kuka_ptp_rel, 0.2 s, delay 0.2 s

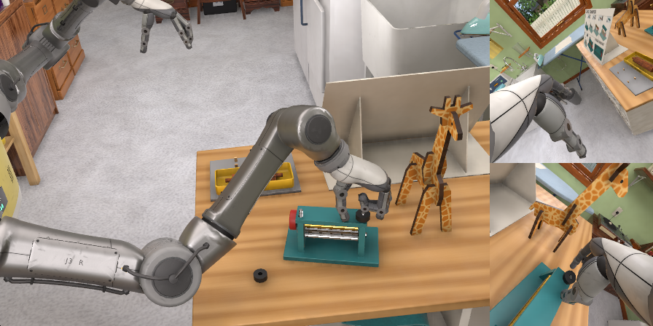R joints 60 13 -15 73 10 -96 37, 816 -167 108, -2 1 -100, 98 -21 -2, 32, tips 13 18 134, 16 84 136, 7 47 80, -11 44 71. L joints 15 82 22 130 82 -96 40, 490 464 266, 0 0 -100, -100 0 0, 104, tips 9 10 133, 25 -112 135, 6 -113 135, -11 -113 131. Torso joints 642. Camera 510 -903 758, 10 83 -55, 98 -17 -8

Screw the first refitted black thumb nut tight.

R: GRIP(32.3)
